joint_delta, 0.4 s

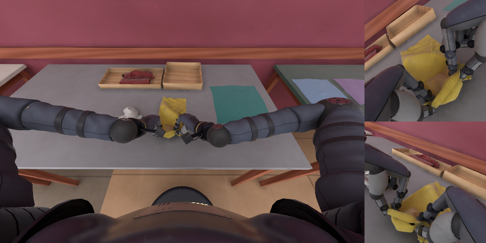R joints 78 38 -108 133 7 -55 110, 414 26 54, 9 48 -87, 91 32 27, 0, tips 15 35 125, 23 48 125, 6 49 124, -10 43 56, -22 41 51. L joints 92 49 -116 139 28 -65 100, 411 105 38, 2 -15 -99, -98 18 -5, 1, tips 15 -33 126, 24 -48 125, 7 -50 126, -10 -40 60, -21 -39 54. Torso joints 622. Base. Head 0 54. Camera 123 0 524, 58 0 -81, 0 -100 0

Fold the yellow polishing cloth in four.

R542479510528555427486500t501515495i499496498m500497498r500500500l501499501 L530589486529441615463499t502484495i498505499m499507497r500499498l500499497 T499 B500500500
